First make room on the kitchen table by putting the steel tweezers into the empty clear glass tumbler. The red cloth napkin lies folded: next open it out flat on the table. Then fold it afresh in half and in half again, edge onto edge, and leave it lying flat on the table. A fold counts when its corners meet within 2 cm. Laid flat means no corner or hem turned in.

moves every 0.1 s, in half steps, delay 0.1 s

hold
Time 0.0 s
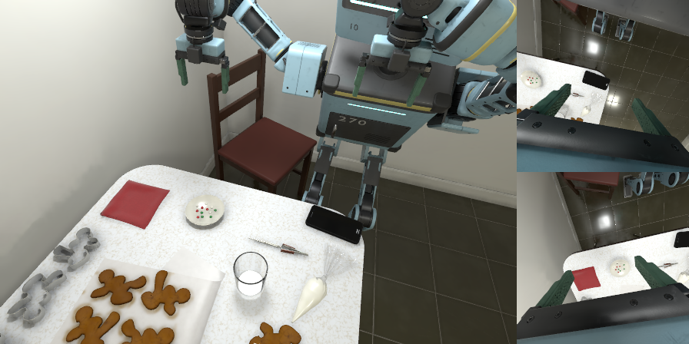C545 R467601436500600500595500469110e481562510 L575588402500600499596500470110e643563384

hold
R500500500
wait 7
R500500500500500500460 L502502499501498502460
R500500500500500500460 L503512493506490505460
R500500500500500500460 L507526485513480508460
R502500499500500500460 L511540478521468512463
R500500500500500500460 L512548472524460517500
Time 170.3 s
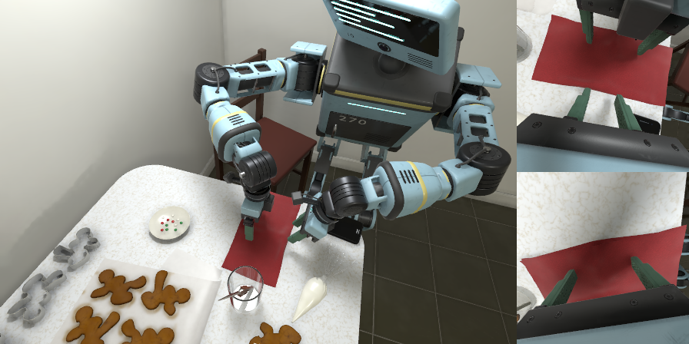C545 R502674376501600500532500595098e469604445 L527672367459590515533499594044e623612374

R486502507500502500500 L479510509
R496500502
hold
hold
R498504499500500500460 L500506500498500499500
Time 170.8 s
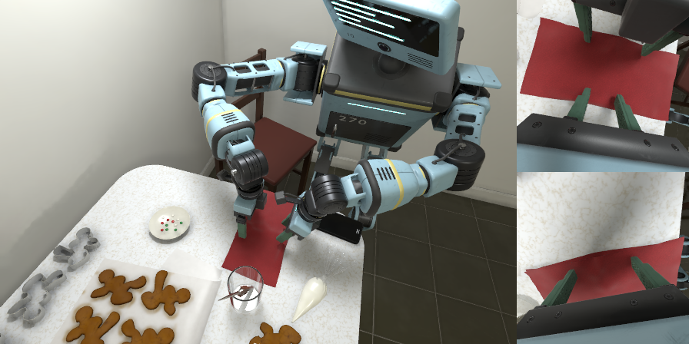C545 R499674378501600500533500594098e468604447 L523674369461591514533500594044e619612376

R496506499500500500460 L500512497
R496508499502498501460 L500514497
R496508499502498501468 L500510500500498500500
L500506500
R500502500
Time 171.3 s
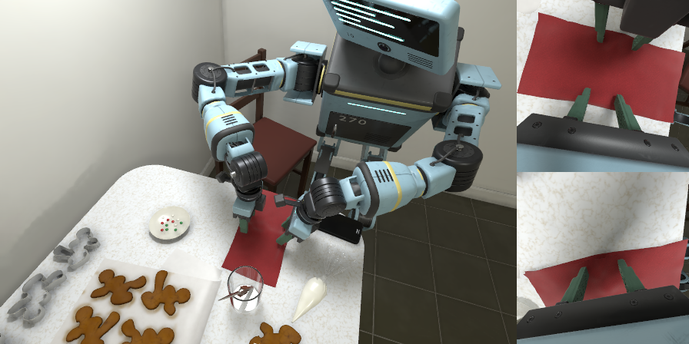C545 R498676377500600500532500595043e468605446 L523677369462591513532500595044e619614377

L500500500
hold
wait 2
R500504500 L500504500
R500510500 L500510500
R500512500 L500512500
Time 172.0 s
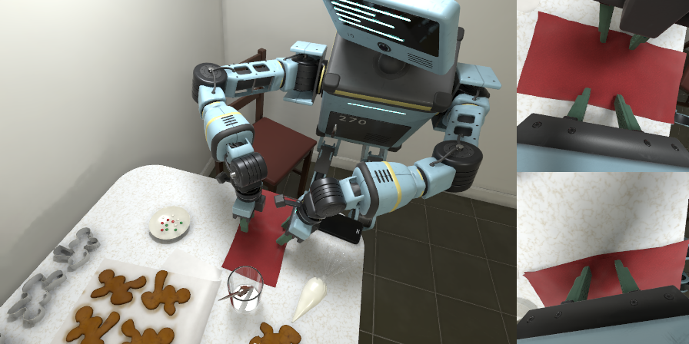C545 R498677377500600500532500595043e468605446 L523677369461591513532500595044e619614377

R500510500 L500510500
R500508500 L500508500
R500510500 L500508500
hold
hold
R500508500500500500490 L500508500498500499490
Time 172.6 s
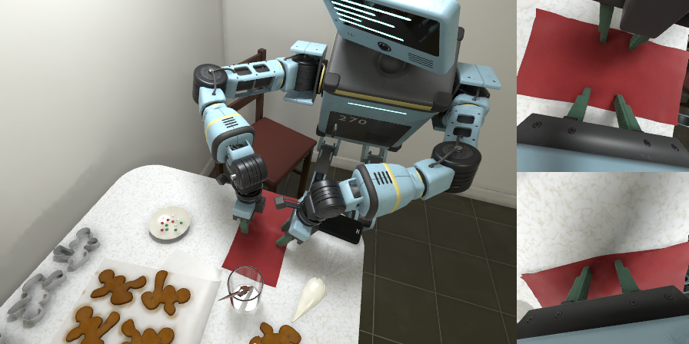C545 R498678377500600500532500595043e469606446 L523678369461591513532500595044e619615377

R500508500500500500490 L500508500498500499490
R500506500500500500490 L500508500501500498490
R497506500500500500490 L498508499501500498490
R497508500500500500490 L498506499500500500490
R500508500501500498490 L500506500500500500490
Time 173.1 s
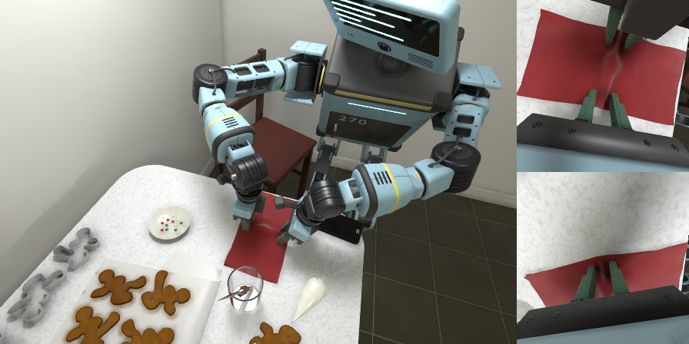C545 R498678377499600500532500595024e468606446 L523678369461591513532500595018e619615377

R500506500501500498490 L500508500500500500491
R498506499500500500492 L500508500500500500492
R499508502500500500493 L500506500500500497495
hold
L500508500
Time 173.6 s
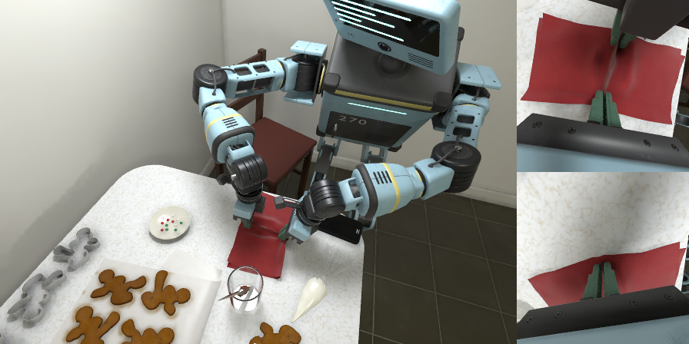C545 R498678377500600500532500595006e468606446 L523678369462592512532500595003e618615377

hold
hold
hold
hold
hold
hold
L500506500
hold
L500508500
hold
hold
hold
hold
L500506500
hold
L500508500
hold
hold
hold
hold
hold
hold
L500506500
hold
L500508500
hold
hold
hold
hold
hold
hold
L500506500
hold
L500508500
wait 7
R498500499500500500534
R497498500
R497492500498500493500
R496486502494502482500
R493490502491502471500
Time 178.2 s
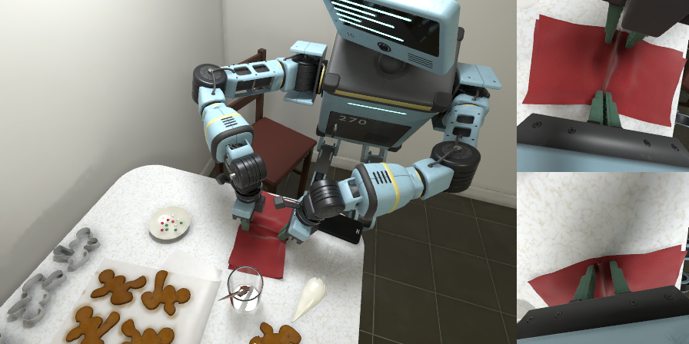C545 R498677377504600499532500595040e467606449 L523678369462592513532500595003e618615377

R490498502487502463500 L500506500500500500500
R489502501486502461500
R489502501487502465500
R494500500493500478500
hold
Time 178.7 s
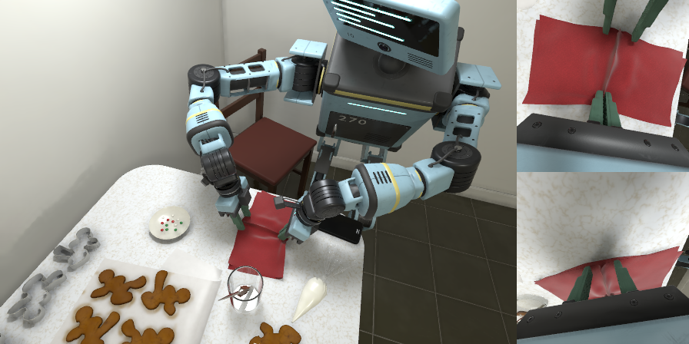C545 R495676378534593488534500594040e462613459 L523678369461591512532501595003e619615377

hold
hold
R500502500
R503506500
R507510498
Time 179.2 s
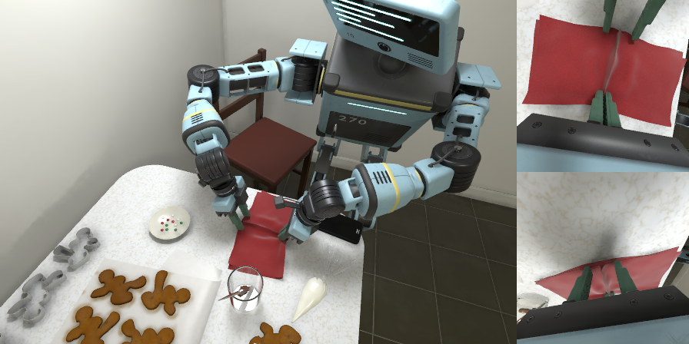C545 R495676378535593488533500594040e462613459 L523678369462591512532501595003e619615377

R505510497
R501510498
hold
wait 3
R499508502500500500494
hold
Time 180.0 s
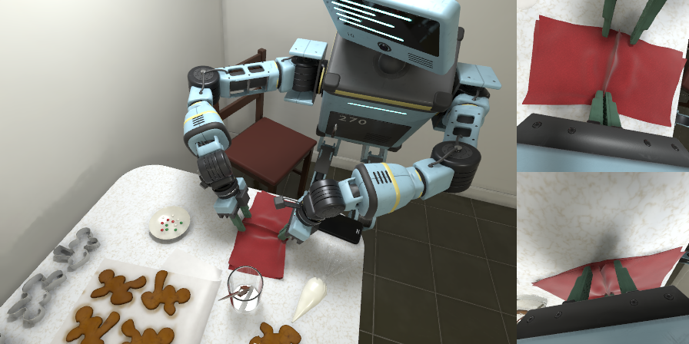C545 R496677378535593488533500594040e462613459 L523678369461591512532501595003e619615377

R499506502500500500494
R498506499
R498506499500500500494
hold
R499506502502500501494
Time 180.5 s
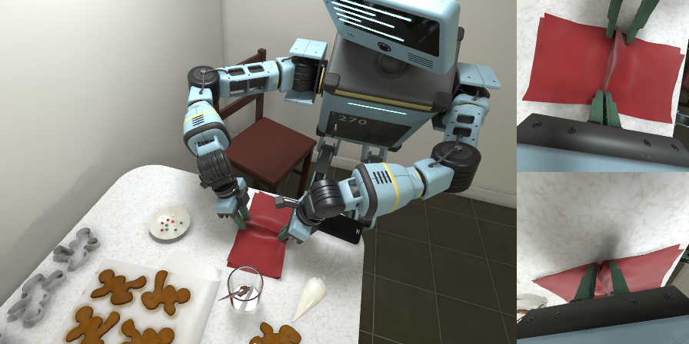C545 R496677378536593487533500594025e462613459 L523678369461591512532501595003e619615377

hold
R500506500500500500494
hold
R499506502500500500495
hold
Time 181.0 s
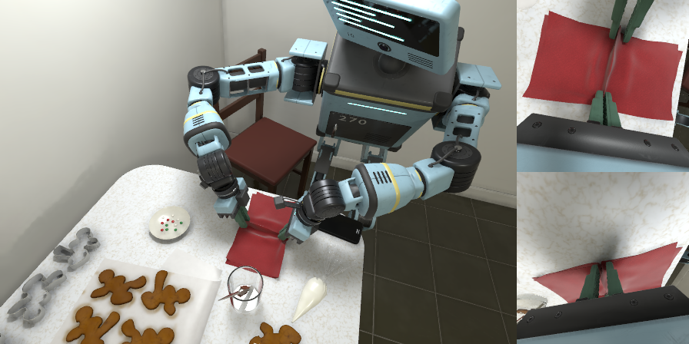C545 R496677378536593487533500594009e462613459 L523678369461591512532501595003e619615377

R499508502503500500497
hold
R499506502
hold
R499506502500500500497
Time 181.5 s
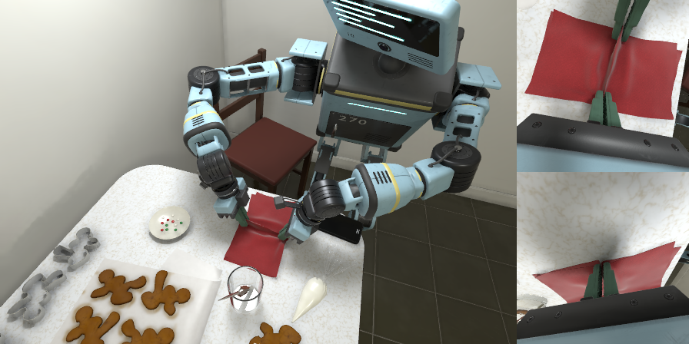C545 R496677378536593488533500594005e462613459 L523678369461591512532501595003e619615377

hold
hold
R500500500500500500517
R500498500502500501500
R504498498
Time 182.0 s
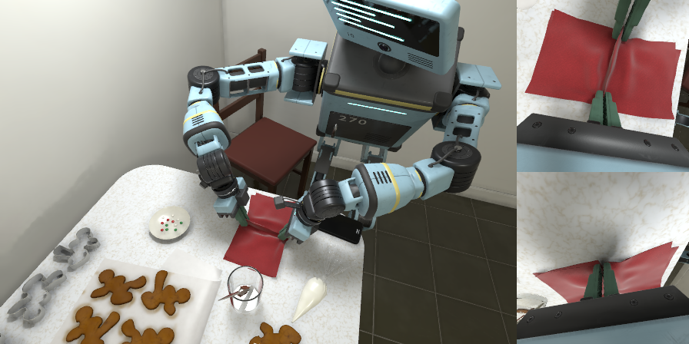C545 R496677378536593488533500594019e462613459 L523678369461591512532501595003e619615377

R510498495
R511500496
R508504497
R504504498
hold
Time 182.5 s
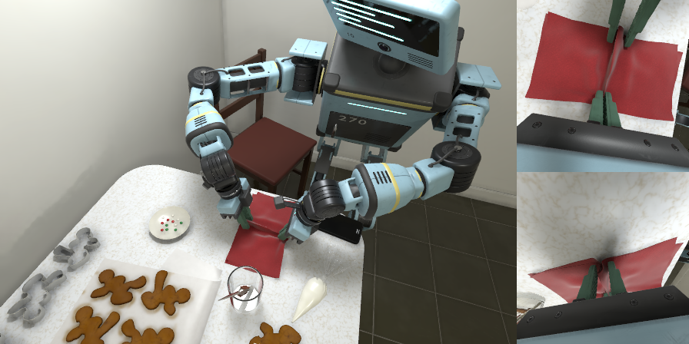C545 R498677377535593488533500594020e463613458 L523678369461591512532501595003e619615377

hold
R500504500
R500506500
R500506500
hold
hold
R500508500
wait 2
R502506501500500500540 L500508500500500500539
R502506504500500500540 L500506500
R502506507500500500540
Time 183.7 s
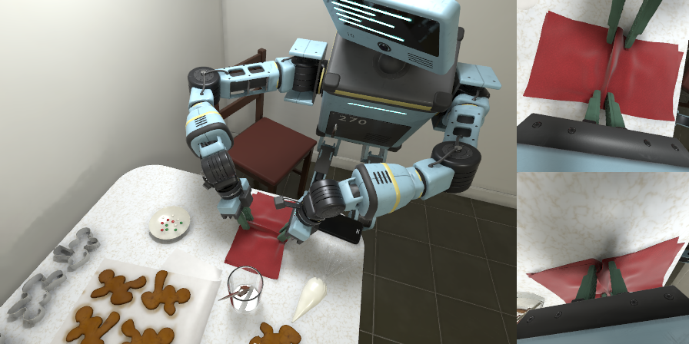C545 R499677377535593487533500594037e463613458 L523678368461591512532501595026e619615377

R499506504500500500529
R499506502
hold
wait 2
R500496500
R500492500
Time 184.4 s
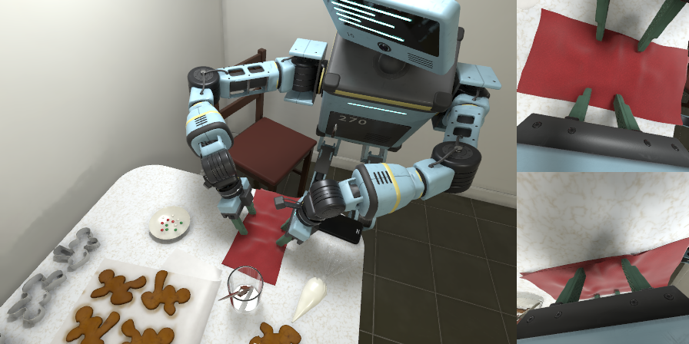C545 R499677378536593488533500594066e462613458 L523678368461591512532501595042e619615377

R500494500
hold
hold
R495498496500514500474
R494498495500526500500
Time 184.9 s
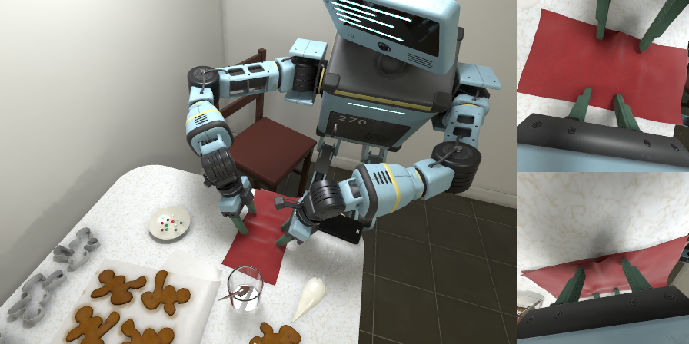C545 R498676378535593486537500593056e462613459 L523678368461591512532501595042e619615377

R494500495500528500500
R495504496500522500500
R497504497500514500500
hold
hold
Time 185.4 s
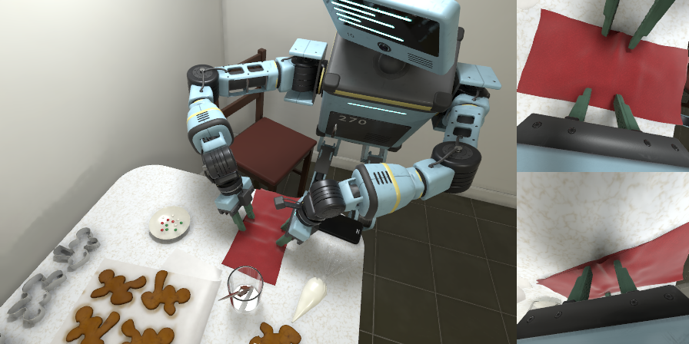C545 R497676377532593480552500585040e462613461 L523678368461591512532501595042e619615377

hold
R500504500
R500506500
hold
R500504500
hold
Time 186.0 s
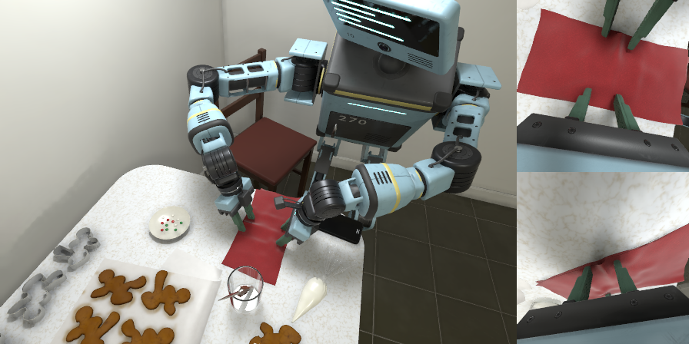C545 R497677377532593480552500585040e462614461 L523678368461591512532501595042e619615377

hold
hold
R500504500
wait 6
R500504503500500500511
R503504505
R505504507
hold
hold
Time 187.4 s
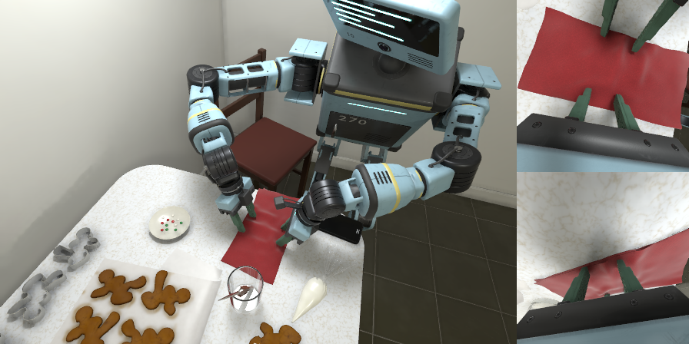C545 R498677378532593480552500585051e461614462 L523678368461591512532501595042e619615377

hold
R500494500
R500490503500496500500
R501492508500486500500
R501498514500478500500
R500504513500480500500
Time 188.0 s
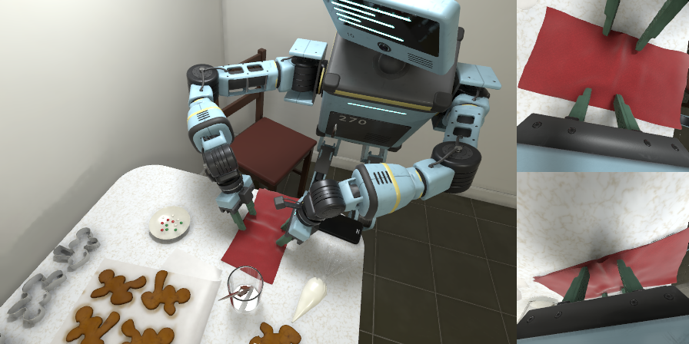C545 R498676379533593483546500589051e461614462 L523678368461591512532501595042e619615377

R499508510500484500500
hold
R499502502
hold
hold
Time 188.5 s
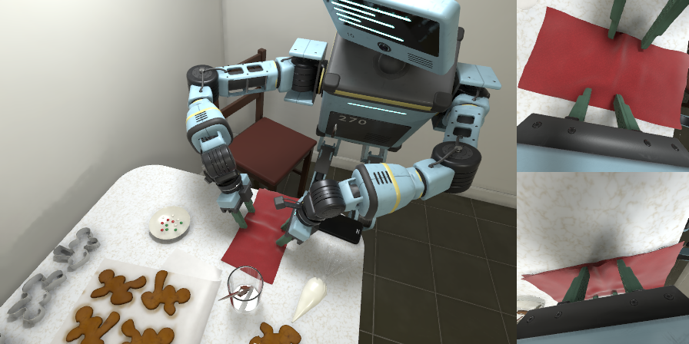C545 R498677381535593486537500593051e461614463 L523678368461591512532501595042e619615377

R500500500500500500490
R500504500
R500508500
R498510499
R498512499
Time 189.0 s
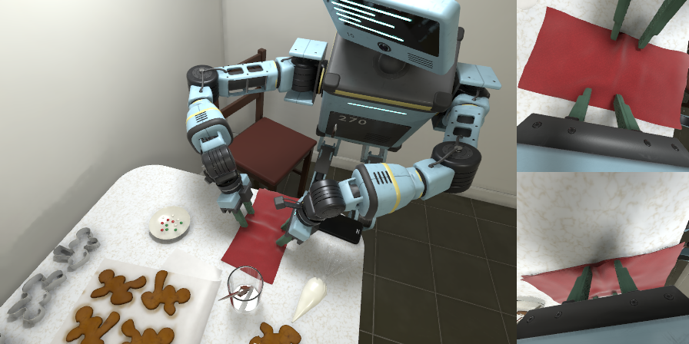C545 R498677381535593486537500593041e461614463 L523678368461591512532501595042e619615377

R500510500
R500508500
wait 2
R500508500500500500494 L500506500501500498494
R500506500
L500506500500502500494
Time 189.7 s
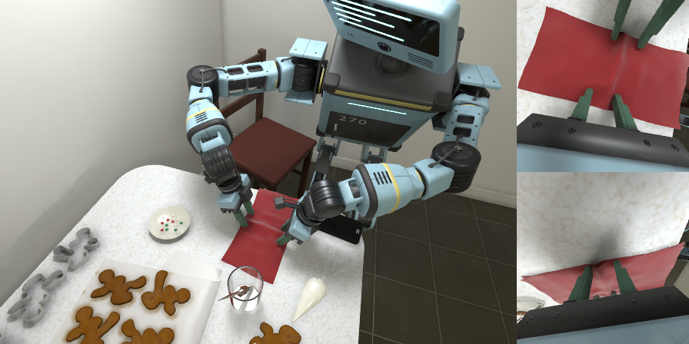C545 R498677381535593486537500593035e461615462 L523679368462591513532500595036e619615377

R498506499500500500494
L500508500500500500494
R498506499500500503494 L500506500
L500506500500500497494
R500506500500500500494
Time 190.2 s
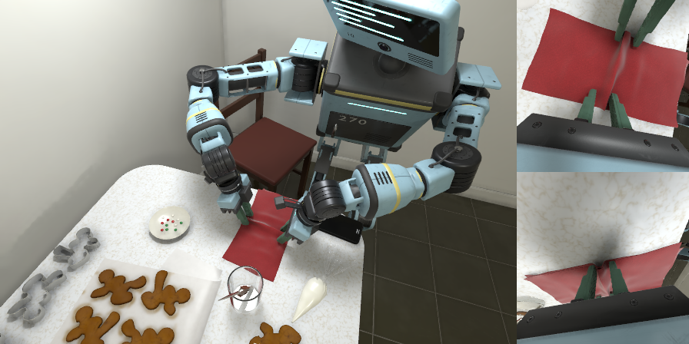C545 R498677381534593486537500593024e461614462 L523679368462591513532500595020e618615377

L500506500500500500494
R498506499500500500494
L500506500500500500495
R500506500500500500496
L500506500500500500497
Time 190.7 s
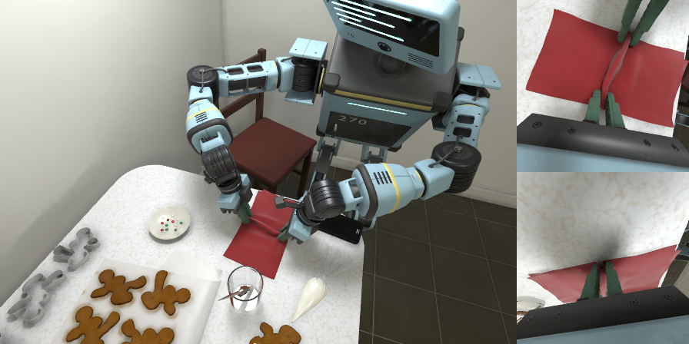C545 R498677381535593486537500593011e461615462 L523678369461591513532501595011e619615377

R500506500500500500497
L500508500501500498497
R498506499500500500497
hold
hold
R500506500502500501495 L498506499498500499495
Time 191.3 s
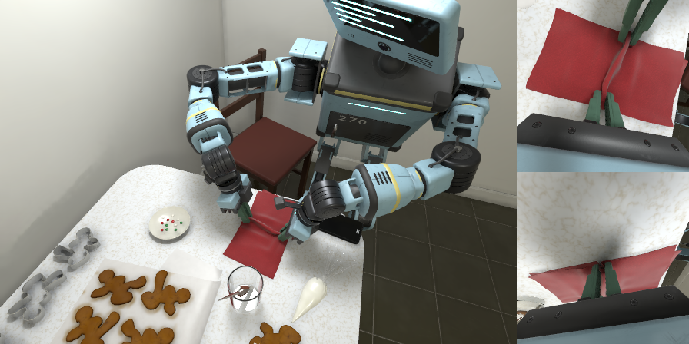C545 R498677381535593486537500593010e461615462 L523679369461591513532500595010e619615377

hold
R500504500 L500506500500500500500
L500504500
hold
hold
hold
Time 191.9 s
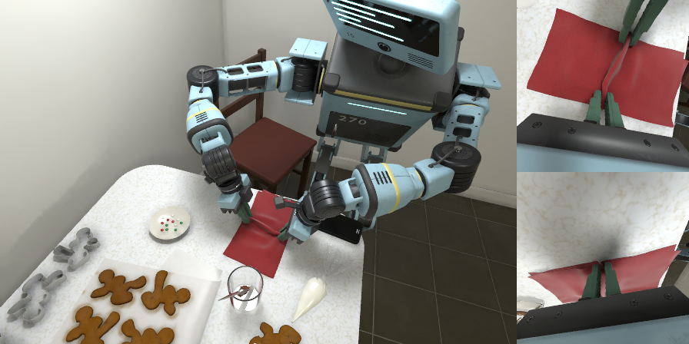C545 R498677381535593486537500593009e461615462 L523678369461591513532500595009e619615377

hold
R498498499500500500513 L500500500500500500517
R500494500 L500496500
R502494501 L502496504
R502498504 L503498508
R502504504 L502502507
R502508504 L500506503
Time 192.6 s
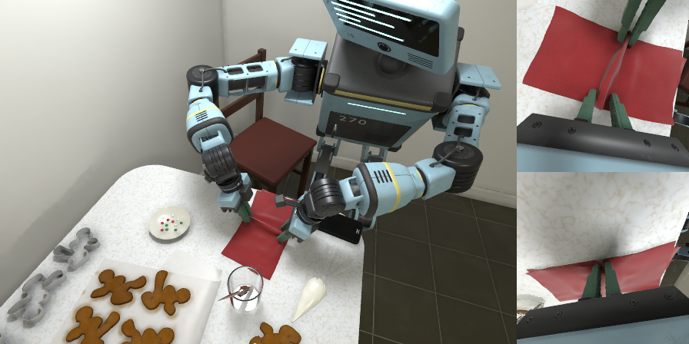C545 R498676382534593486537500593010e461614463 L523678370461591513532500595026e619614376

hold
hold
R500502500 L500504500
hold
hold
R500504500
hold
hold
R500506500 L500506500
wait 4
R500506500500500500494 L500506500500500500494
hold
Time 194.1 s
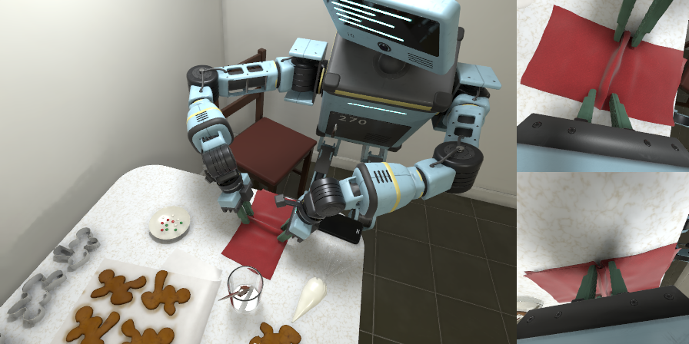C545 R498677382535593486537500593022e461615463 L523678370461591513532500595026e620615376

R500504500500500500494 L500506500500500497494
R500506500500500500494 L500506500500500497494
hold
R498506499500500500496 L501506498500500500495
hold
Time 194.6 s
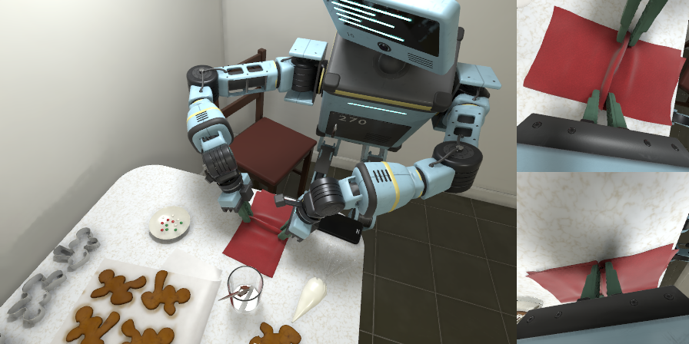C545 R498677382535593486537500593010e461615463 L523679370462592513532500595011e619614376

L500504497500500500497
R500504500
R500506500500500500497 L500506500500500500497
R500506500500500500497 L500506500
hold
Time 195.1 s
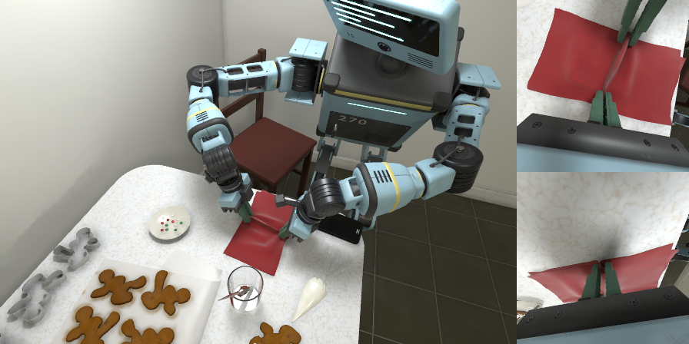C545 R498677382535593486537500593010e461615463 L523678370461591513532501595003e619615376

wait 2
R499496502
R500492503
R503492508500500500497
R505494512
hold
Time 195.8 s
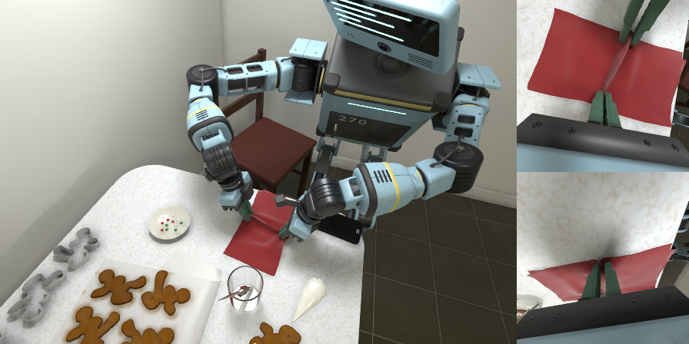C545 R499676383535593486537500593010e461614465 L523678370461591513532501595003e619614376

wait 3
R500500500
hold
hold
R498502499500506494534
R498502499496512489500
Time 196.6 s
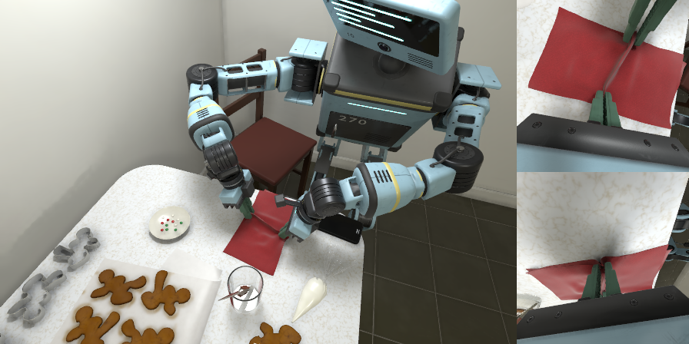C545 R499675384536592485539500592010e460615465 L523678370461591513532501595003e619614376

R497502500493516484500
R500504500493516484500
R500502500495514485500
R498502499495512488500
hold
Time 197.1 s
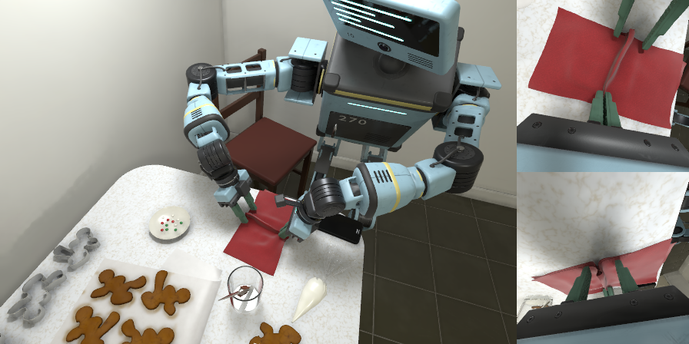C545 R499676384545586475550499586044e459617472 L523678370461591513532501595003e620614376

hold
R500500500498500499500
hold
hold
hold
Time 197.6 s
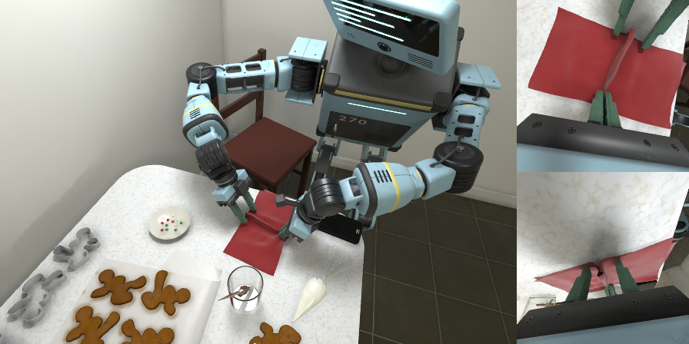C545 R499676384546585474551499586044e459617473 L523678370461591513532501595003e619614376

hold
R501502498
hold
R501502498
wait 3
R499502502
R497506500
R497508500
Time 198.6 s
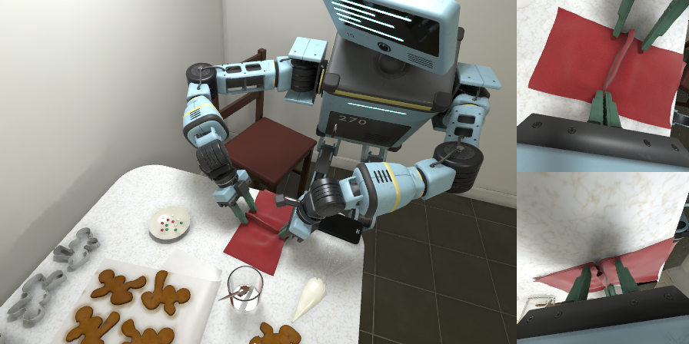C545 R499676384546585474551499586044e459617472 L523678370461591513532501595003e619614376

R499508502
R499508502
hold
hold
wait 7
R501510498502500501540
